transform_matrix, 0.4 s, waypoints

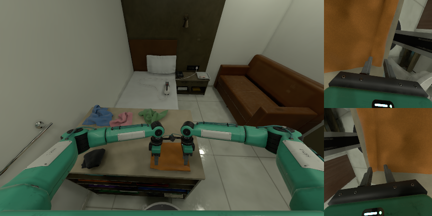R 413 -140 846, -43 2 -90, 90 -4 -43, 34. L 411 33 846, -43 2 -90, -90 4 43, 34. Base. Head 0 42. Camera 140 0 1520, 74 0 -67, 0 -100 0
right matrix: 0.039 0.900 -0.434 0.413 0.999 -0.036 0.016 -0.140 -0.001 -0.435 -0.901 0.846; gripper: 0.034
left matrix: -0.042 -0.900 -0.433 0.411 -0.999 0.036 0.023 0.033 -0.005 0.434 -0.901 0.846; gripper: 0.034
base: 0.000 0.000 0.000
head: 0.001 0.734

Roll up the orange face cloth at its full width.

right matrix: 0.040 0.985 -0.169 0.397 0.999 -0.038 0.010 -0.140 0.004 -0.169 -0.986 0.848; gripper: 0.043
left matrix: -0.041 -0.986 -0.163 0.395 -0.999 0.040 0.010 0.035 -0.003 0.163 -0.987 0.848; gripper: 0.043
base: 0.001 0.000 0.000
head: 0.003 0.734
